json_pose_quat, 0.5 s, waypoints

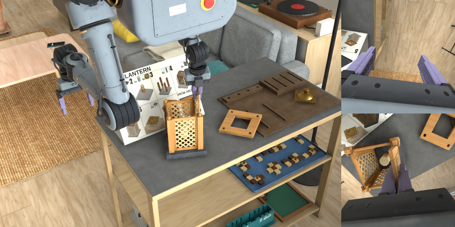R 171 -174 1072, 13 -5 -99, -37 -93 0, 10. L 275 280 1131, 0 0 -100, 0 100 0, 94. Base. Camera -991 533 1966, 72 -36 -59, -48 -87 -5
{"right": {"position": [0.171, -0.174, 1.072], "rotation": [0.012, 0.979, -0.190, 0.071], "gripper": 0.010}, "left": {"position": [0.275, 0.280, 1.131], "rotation": [0.000, 0.000, -1.000, 0.000], "gripper": 0.094}, "base": [0.000, 0.000, 0.000]}

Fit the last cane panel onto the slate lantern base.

{"right": {"position": [0.171, -0.174, 1.059], "rotation": [0.011, 0.979, -0.191, 0.071], "gripper": 0.007}}
